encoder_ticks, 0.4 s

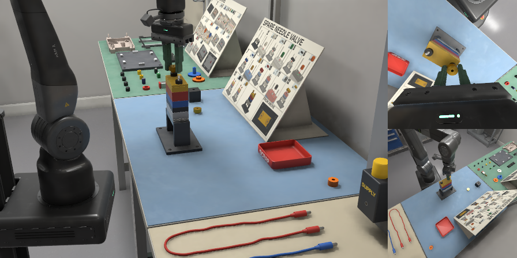R joints -35 1 93 0 84 -15, 358 131 209, 1 1 -100, -77 63 0, 26. Torso joints 380. Base. Camera 363 -1150 598, 3 91 -41, 100 -4 -1
1646,2065,3109,2047,3009,1873,26,380,0,0,2048

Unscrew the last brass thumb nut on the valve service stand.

1643,2065,3110,2044,3009,1452,21,380,0,0,2048
